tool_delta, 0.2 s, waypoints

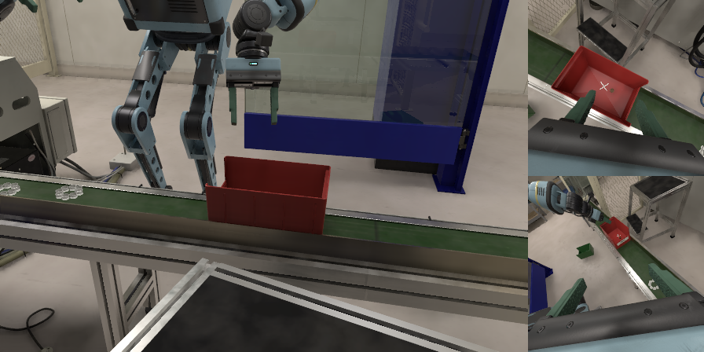R -475 86 1061, 71 60 -37, -54 12 -83, 110. L -15 284 837, 4 83 -56, -100 0 -7, 70. Camera 912, 1 44 90, 100 -2 0

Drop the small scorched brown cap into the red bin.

R500500500500500500500 L499500496500500500500
